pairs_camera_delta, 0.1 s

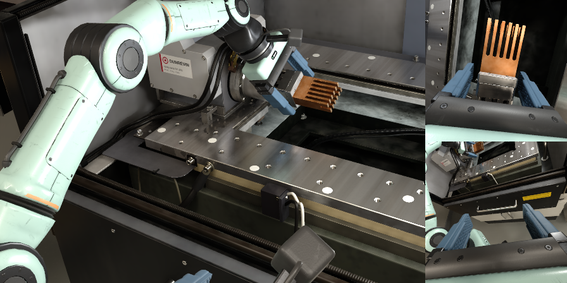R 35 140 463, 24 2 97, 89 38 -23, 94. L 164 -99 1150, 62 56 55, -46 83 -32, 80. Camera 1546, -10 -84 -53

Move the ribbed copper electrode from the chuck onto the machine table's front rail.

R: position x=+0 y=+0 z=+0 | L: position x=+0 y=+0 z=+0 grip=-40
